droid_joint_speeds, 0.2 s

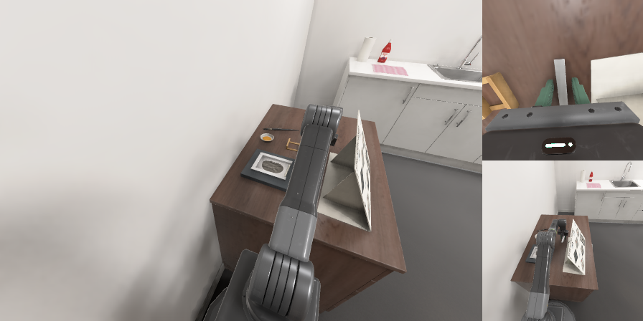R joints 0 73 30 0 77 8, 799 -68 12, 0 0 -100, -14 -99 0, 34. Torso joints 461. Base. Head 22 42. Camera -89 31 660, 69 28 -67, 38 -93 0

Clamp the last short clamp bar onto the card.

[0.00, -0.02, 0.05, -0.01, -0.05, 0.01, 0.69, 0.000, 0.000, 0.000, 0.00, 0.00, 0.00]
